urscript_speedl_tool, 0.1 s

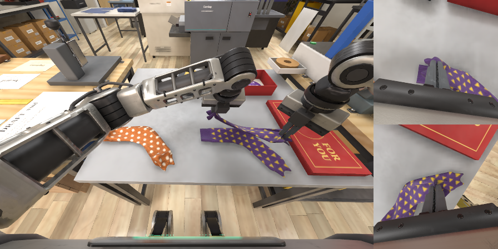R 300 306 223, 5 100 5, 55 1 -83, 2. L 100 306 330, 1 90 44, 100 0 -3, 2. Base. Head 0 50. Camera 415, 0 77 64, 100 0 0

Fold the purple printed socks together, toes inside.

speedl(in_tool([-0.044, 0.038, 0.117, 0.00, 0.00, 0.00]), a=5) # right
rq_move(255) # right
speedl(in_tool([-0.094, 0.011, 0.086, 0.00, 0.00, 0.00]), a=5) # left
rq_move(255) # left
set_base([0.000, 0.000, 0.00])
set_head([0.00, 0.00])
